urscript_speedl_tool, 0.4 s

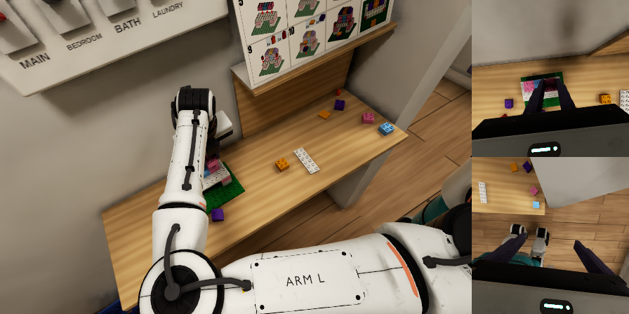R 520 370 463, 0 100 0, 92 0 39, 128. L -145 545 383, -13 97 23, 86 -1 52, 31. Base. Camera 652, -11 82 57, 99 13 0

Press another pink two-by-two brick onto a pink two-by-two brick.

speedl(in_tool([0.000, 0.000, 0.000, 0.00, 0.00, 0.00]), a=5) # right
rq_move(0) # right
speedl(in_tool([-0.002, -0.002, 0.015, 0.01, 0.01, -0.02]), a=5) # left
rq_move(214) # left
set_base([0.000, 0.000, 0.000])
